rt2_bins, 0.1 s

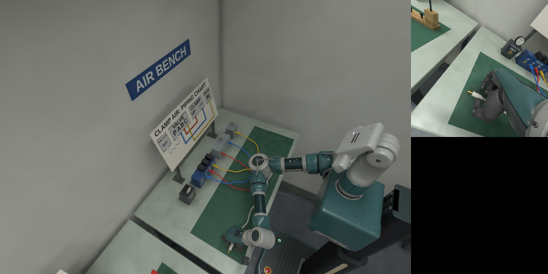R 335 255 21, 0 15 -99, 100 -2 0, 13, tips 17 27 106, 17 67 108, 7 44 74, -10 41 66, -21 39 59. Base. Camera 225 516 1081, 41 -54 -74, -84 -55 -7

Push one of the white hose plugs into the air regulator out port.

0 129 128 124 128 128 128 220 128 128 128 128 128 128 128 128 128 128 128 128 128 128 128 128 128 128
